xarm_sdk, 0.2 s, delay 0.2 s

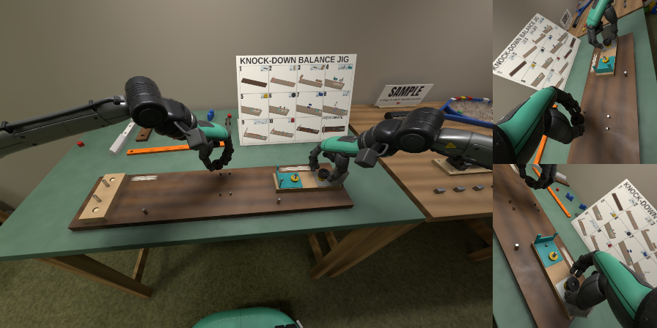R 448 -251 72, 1 0 -100, 87 50 0, 35, tips 15 22 124, 24 72 125, 6 72 126, -10 41 66, -21 39 59. L 472 34 107, 0 1 -100, -64 77 1, 23, tips 16 -27 125, 24 -64 125, 7 -66 126, -10 -41 61, -21 -40 56. Base. Head -5 38. Camera 146 -8 434, 69 -7 -72, -9 -100 1
right.set_servo_cartesian([448.5, -251.1, 72.5, 179.8, 0.3, 119.8])
right.set_gripper_position(310)
right.move_thumb(15.0, 22.0, 124.4)
right.move_index(23.9, 71.9, 125.1)
right.move_middle(6.1, 72.2, 125.7)
right.move_ring(-9.7, 40.6, 65.6)
right.move_little(-21.0, 39.1, 59.1)
left.set_servo_cartesian([471.6, 33.5, 107.2, 179.6, 0.0, -140.0])
left.set_gripper_position(206)
left.move_thumb(15.6, -27.0, 124.5)
left.move_index(24.0, -64.2, 125.5)
left.move_middle(6.7, -66.3, 125.8)
left.move_ring(-9.9, -41.4, 61.4)
left.move_little(-21.4, -39.6, 55.7)
base.move(0.0, 0.0, 0.0)
head.move(-5.1, 37.9)

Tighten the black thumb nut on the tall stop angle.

right.set_servo_cartesian([448.8, -250.8, 72.7, 179.8, 0.3, 121.3])
right.set_gripper_position(283)
right.move_thumb(15.0, 25.0, 124.4)
right.move_index(23.9, 69.3, 125.1)
right.move_middle(6.1, 69.1, 125.1)
right.move_ring(-9.7, 40.7, 65.7)
right.move_little(-20.8, 39.1, 59.2)
left.set_servo_cartesian([471.4, 33.8, 107.4, 179.6, 0.0, -140.0])
left.set_gripper_position(71)
left.move_thumb(15.6, -31.2, 123.6)
left.move_index(23.7, -63.0, 125.2)
left.move_middle(6.6, -63.4, 124.8)
left.move_ring(-10.0, -41.5, 60.8)
left.move_little(-21.2, -39.5, 55.8)
